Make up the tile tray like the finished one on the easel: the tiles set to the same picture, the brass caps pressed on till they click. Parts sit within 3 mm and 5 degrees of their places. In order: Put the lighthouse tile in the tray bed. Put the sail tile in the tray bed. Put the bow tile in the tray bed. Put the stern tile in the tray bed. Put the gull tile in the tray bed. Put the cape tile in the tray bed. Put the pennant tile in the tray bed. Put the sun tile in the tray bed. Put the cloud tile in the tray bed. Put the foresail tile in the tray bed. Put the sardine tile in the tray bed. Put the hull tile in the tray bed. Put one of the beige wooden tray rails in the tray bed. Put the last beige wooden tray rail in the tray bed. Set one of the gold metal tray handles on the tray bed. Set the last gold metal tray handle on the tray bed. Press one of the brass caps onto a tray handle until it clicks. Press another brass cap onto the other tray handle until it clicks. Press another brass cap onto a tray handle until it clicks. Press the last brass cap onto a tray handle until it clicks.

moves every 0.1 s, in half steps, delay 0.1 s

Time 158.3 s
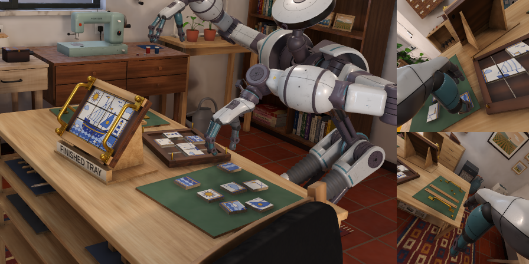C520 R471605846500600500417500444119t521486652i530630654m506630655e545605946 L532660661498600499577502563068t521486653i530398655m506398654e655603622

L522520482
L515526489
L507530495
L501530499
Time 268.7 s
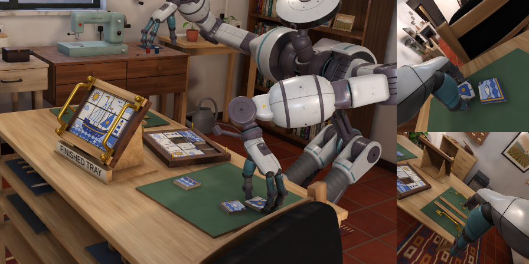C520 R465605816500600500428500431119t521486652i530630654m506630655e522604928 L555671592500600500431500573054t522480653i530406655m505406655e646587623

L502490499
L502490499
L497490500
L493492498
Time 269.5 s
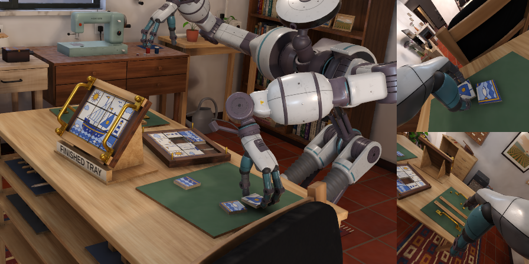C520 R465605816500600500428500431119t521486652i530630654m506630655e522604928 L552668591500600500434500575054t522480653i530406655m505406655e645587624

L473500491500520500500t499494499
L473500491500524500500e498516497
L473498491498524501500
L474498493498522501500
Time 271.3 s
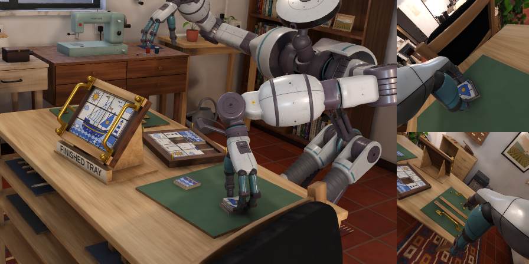C520 R465605816500600500428500431119t521486652i530630654m506630655e522604928 L539669587500600500457500590055t521480653i530406655m505405655e639589623

hold
Lt500501500i500498500m500498500
Lt500502500m500498500
Li500498500m500498500
Li500498500m500498500
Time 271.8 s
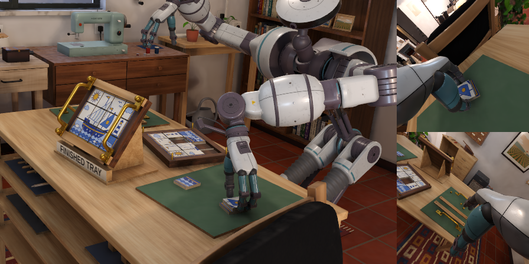C520 R465605816500600500428500431119t521486652i530630654m506630655e522604928 L539669587500600500457500590060t521483653i530403655m505402655e639589623

hold
L500502500
Lt500499500m500500499
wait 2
L500502500t500496500i500504500m500504500
Lt500495500i500505500m500505500
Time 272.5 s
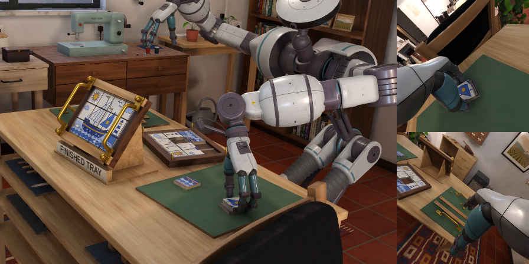C520 R465605816500600500428500431119t521486652i530630654m506630655e522604928 L539669587500600500457500590060t521482653i530402655m505402654e639589623

Lt500495500i500505500
Lt500499500i500501500m501500500
Lt501495499i500503499
Lt501494499m500501499
Lt500493499i500504499m500502499
hold
Lm500502500
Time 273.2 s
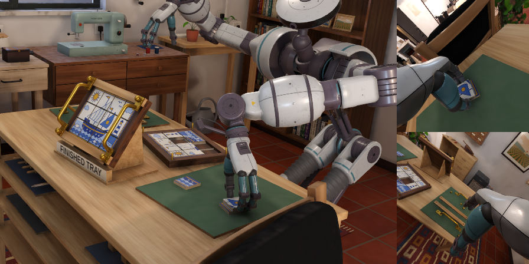C520 R465605816500600500428500431119t521486652i530630654m506630655e522604928 L539669587500600500457500590054t521479653i530405654m506404654e639589623

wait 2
L500496500
L500494500
L500488500
L500484500
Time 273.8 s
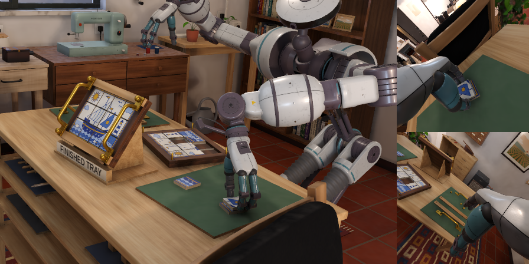C520 R465605816500600500428500431119t521486652i530630654m506630655e522604928 L539668587500600500457500590054t521479653i530405654m506404654e639589623

L500480503
L499480506500502500500
L494482512500504500500e500486503
L492488519500506497500
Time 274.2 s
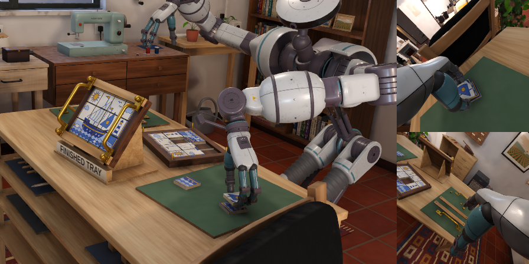C520 R465605816500600500428500431119t521486652i530630654m506630655e522604928 L539664588500600500458500591054t521479653i530405654m506404654e640587624

L489492529500512497500
L487498535500518500500
L487498538501524502500
L488500540500528500500
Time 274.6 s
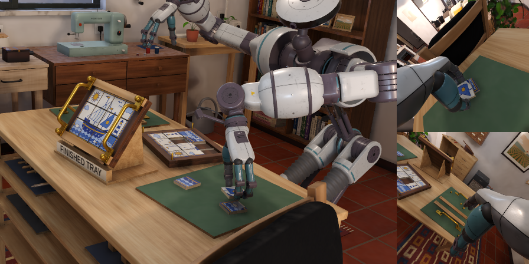C520 R465605816500600500428500431119t521486652i530630654m506630655e522604928 L536663594501600499467501594054t521479653i530405654m506404654e641587624

L488500543500532500500
L488498543500534500500e525518496
L489498544501534502500t501494500i500504500
L489500544501534502500
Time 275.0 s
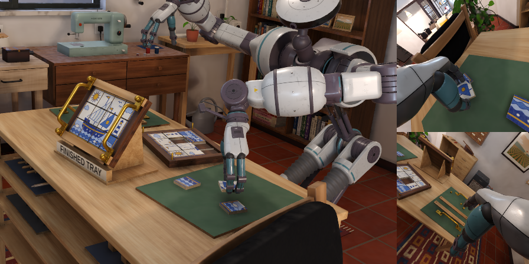C520 R465605816500600500428500431119t521486652i530630654m506630655e522604928 L534663603501600499491501600054t521479653i530405654m506405654e645589623

L487498545501534502500
L487500545500532500500
L486502544500532500500
L486502544501534502500e516500500
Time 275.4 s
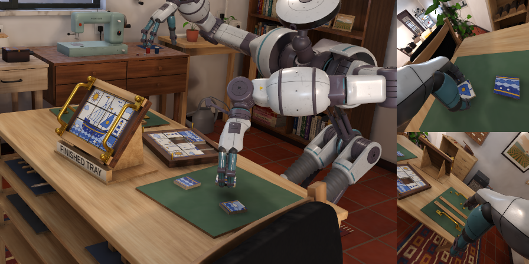C520 R465605816500600500428500431119t521486652i530630654m506630655e522604927 L531663613501600498516502599054t521479653i530405655m506405654e648590623

L488502543503534500500e520498500
L489498541503534500500e516500500
L486498541501534502500
L486500541501534502500
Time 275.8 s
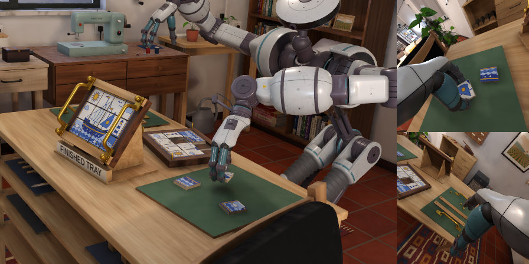C520 R465605816500600500428500431119t521486652i530630654m506630655e522604928 L528663621500600499537501593054t521479653i530405655m506405654e651590623

L488498543501534502500
L488500543501534502500
L488500543500534500500e506498501
L486500541500534500500e506496501
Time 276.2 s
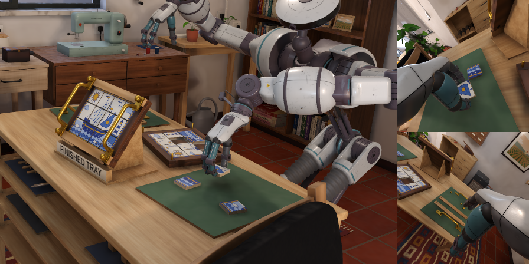C520 R465605816500600500428500431119t521486652i530630654m506630655e521604927 L525663631500600499562501578054t521479653i530405655m506405654e653591623

L485500542501534502500e506498501
L486502541503532500500
L488500540503532500500
L486500541501534502500
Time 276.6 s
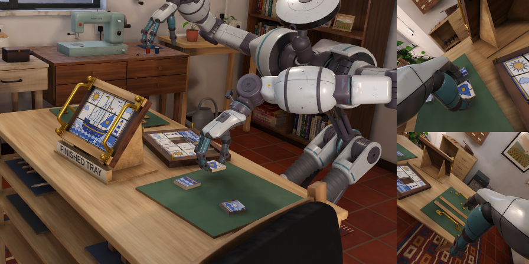C520 R465605816500600500428500431119t521486652i530630654m506630655e521604927 L522663640500600499580501561054t521479653i530405655m506405654e653591623

L488500543501534502500
L486502544501534502500
L486500544501534502500e493496501
L485500542503534500500e488492501
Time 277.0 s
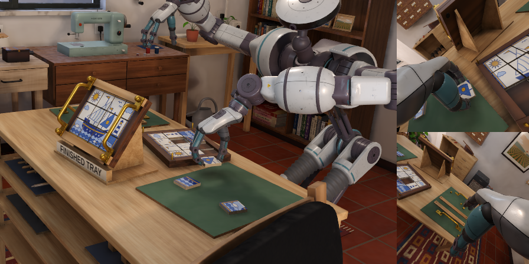C520 R465605816500600500428500431119t521486652i530630654m506630655e522604928 L519664649499600499592501538054t521479653i530405655m506405654e652591623

L485498542503534500500
L485500542502534499500
L484498541500534500500
L484500541501534502500
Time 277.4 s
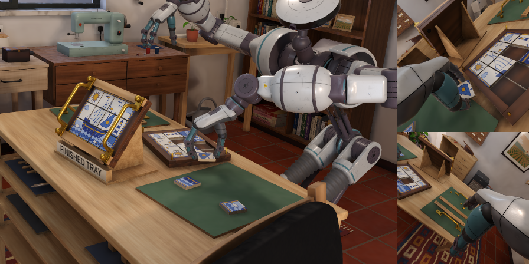C520 R465605816500600500428500431119t521486652i530630654m506630655e522604927 L516663659499600499599501514054t521479653i530405655m506405654e649590623

L484500541503532500500e480494500
L482498542503532500500e476490501
L480496543500534500500
L482498542500534500500
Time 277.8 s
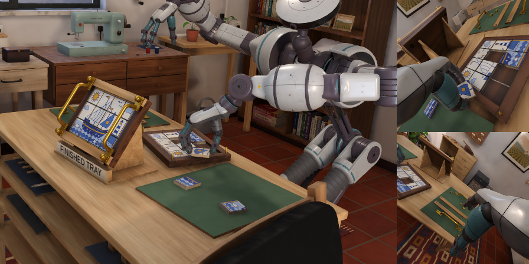C520 R465605815500600500428500431119t521486652i530630654m506630655e522604928 L512663668499600500599501489054t521479653i530405655m506405654e643589623

L481500540501534502500
L482502539503534500500
L482500539502534499500e464502503
L481502540502534499500e458500505
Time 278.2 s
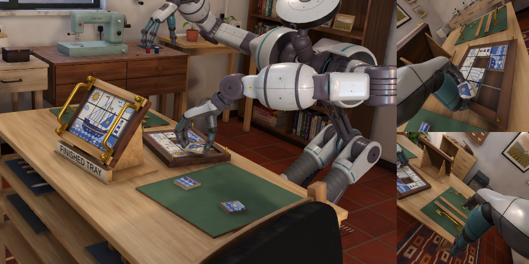C520 R465605815500600500428500431119t521486652i530630654m506630655e522604928 L508663677499600500593501464054t521479653i530405655m506405654e635590624

L479502542500534500500e460510504
Re500500500 L479500542500534500500e457516503
L481498540502534499500e455516504
L481496540503532500500e455512507
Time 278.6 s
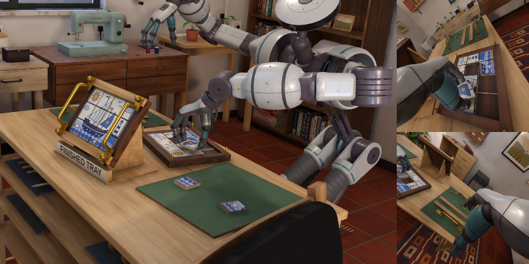C520 R465605816500600500428500431119t521486652i530630654m506630655e521605927 L504664684499600500583501444054t521479653i530405655m506405654e628592624

L484504541502532499500e453518509
L481500540500534500500e453518509
L479498542500534500500e450516511
L481502540500532500500e447516513
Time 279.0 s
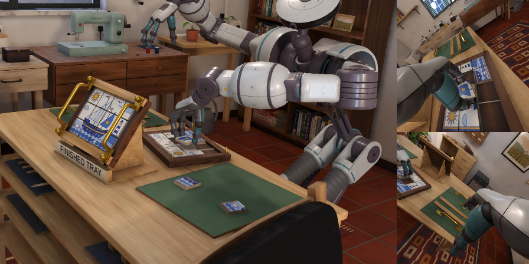C520 R465605815500600500428500431119t521486652i530630654m506630655e522604928 L500663693499600501566501425054t521479653i530405655m506405654e618595626

L480500539500526500500e448512515
L481500538502520499500e455508514
L485498532502514499500
L488502527500510500500
